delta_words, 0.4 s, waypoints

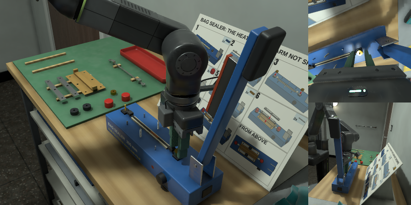R 58 486 552, 0 100 0, 37 0 -93, 29. Base. Camera 571, 0 55 83, 100 -1 0

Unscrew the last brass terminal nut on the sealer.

R right 1 down 3 close 29 B501501500
